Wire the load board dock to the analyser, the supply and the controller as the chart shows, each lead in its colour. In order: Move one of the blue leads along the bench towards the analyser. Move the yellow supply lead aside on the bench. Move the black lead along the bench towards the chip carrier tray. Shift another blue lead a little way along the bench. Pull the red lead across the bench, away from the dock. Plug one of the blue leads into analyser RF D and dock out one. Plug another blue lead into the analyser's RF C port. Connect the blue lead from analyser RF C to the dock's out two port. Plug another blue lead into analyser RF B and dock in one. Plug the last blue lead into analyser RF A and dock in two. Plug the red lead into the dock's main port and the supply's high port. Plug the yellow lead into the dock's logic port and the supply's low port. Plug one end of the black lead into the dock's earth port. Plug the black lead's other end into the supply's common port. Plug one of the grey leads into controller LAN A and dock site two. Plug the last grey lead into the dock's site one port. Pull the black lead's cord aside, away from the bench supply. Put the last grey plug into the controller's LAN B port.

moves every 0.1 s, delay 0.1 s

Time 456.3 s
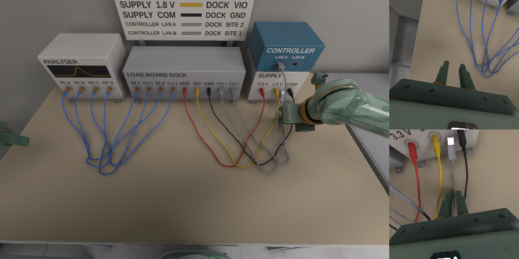C553 R572610342500587550600501500013e626558266 L399585308500591541600500500026e361542224 E500554

R500503502
R500503501
R500504500
R500504500
R500504500
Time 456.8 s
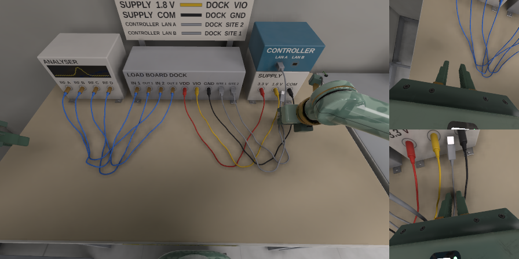C553 R573612343500587550600500500013e625559267 L399585308500591541600500500026e361542224 E500554

R499504499
R499504499
R500504499
R500504500
R500500500
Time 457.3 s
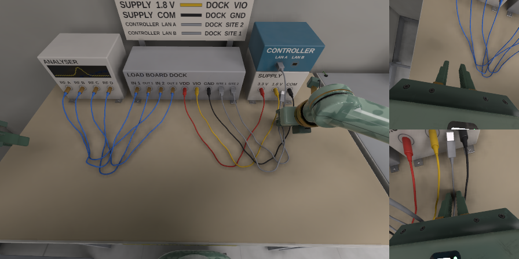C553 R572613343500587550600500500013e625560267 L399585308500591541600500500026e361542224 E500554

hold
hold
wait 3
R500499500
R500499500500501500487
hold
